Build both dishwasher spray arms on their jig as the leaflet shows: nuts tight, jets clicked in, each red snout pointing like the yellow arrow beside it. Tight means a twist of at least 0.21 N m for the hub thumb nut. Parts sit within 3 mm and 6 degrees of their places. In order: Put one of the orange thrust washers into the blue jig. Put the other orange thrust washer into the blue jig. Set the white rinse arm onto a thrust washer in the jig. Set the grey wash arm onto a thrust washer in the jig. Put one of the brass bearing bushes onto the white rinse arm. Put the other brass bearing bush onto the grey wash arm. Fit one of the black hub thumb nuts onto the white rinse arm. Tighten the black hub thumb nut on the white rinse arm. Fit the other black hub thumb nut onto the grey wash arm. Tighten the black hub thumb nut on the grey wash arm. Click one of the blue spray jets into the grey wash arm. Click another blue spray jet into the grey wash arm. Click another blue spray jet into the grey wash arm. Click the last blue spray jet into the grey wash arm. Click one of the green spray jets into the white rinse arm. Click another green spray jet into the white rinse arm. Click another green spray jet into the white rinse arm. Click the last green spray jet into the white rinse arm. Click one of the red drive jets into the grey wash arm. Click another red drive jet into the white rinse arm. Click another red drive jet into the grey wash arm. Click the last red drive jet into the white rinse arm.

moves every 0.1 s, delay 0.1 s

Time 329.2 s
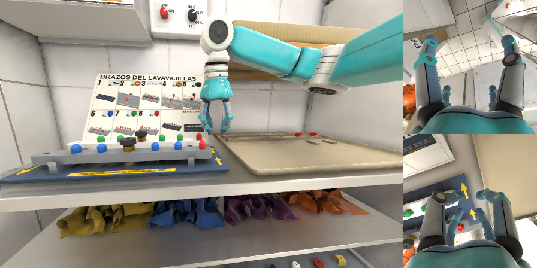C512 R520515345508598517547511412036t500475623i524500623m500525623r475500623e589474336 L403502225500600500583500556126t500573623i573500623m500427623r427500623e381455156 E466512

R545506503507534502500e537488484
R543506507507533505500e538492481
R540503511508533507500e539489478
R539501514508532510500e539484473
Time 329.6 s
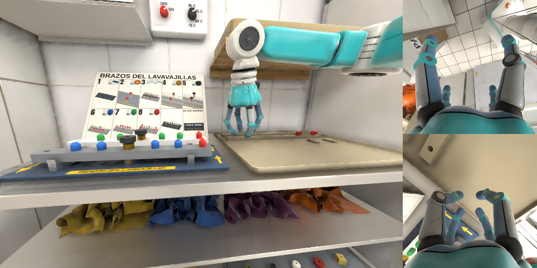C512 R537518346514597522504522402036t500475623i524500623m500525623r475500623e602470330 L403501225500600500583500557126t500573623i573500623m500427623r427500623e381454156 E466512

R538500516508532512500e537483470
R537500517507532513500
R536500518507531514500
R537500518507531515500
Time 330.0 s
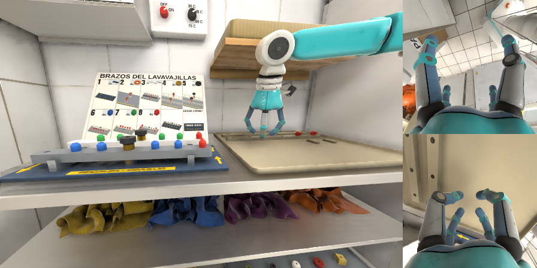C512 R555519354509596528448529419036t500475623i524500623m500525623r475500623e620460314 L403502225500600501583500557126t500573623i573500623m500427623r427500623e381454156 E466512

R537499517507530516500
R536499517507530517500
R535499519506529518500
R535498521506528520500
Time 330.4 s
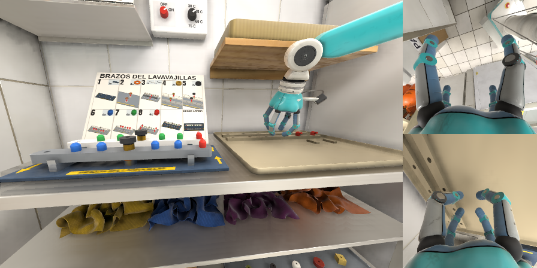C512 R571520362500593536412518455036t500475623i524500623m500525623r475500623e627448299 L403502225500600501582500557126t500573623i573500623m500427623r427500623e381454156 E466512

R534497522506528521500
R532497523505528522500
R532497525503527522500
R532497527500527521500
